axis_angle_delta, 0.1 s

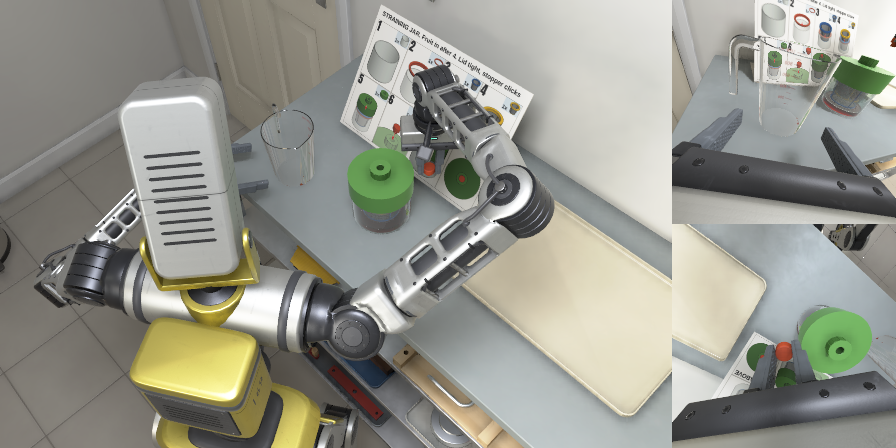R 443 -268 211, 0 0 -100, -24 97 0, 22. L 494 131 69, 57 -78 -26, -80 -59 1, 110. Base. Camera -415 -371 1229, 55 20 -81, 24 -97 -7

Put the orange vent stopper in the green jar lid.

right position: 1.1 3.8 0.2; rotation: 0.76 -0.61 0.21 0.3; gripper: 1.2
left position: 0.0 0.0 0.0
base: 0.0 0.0 0.0
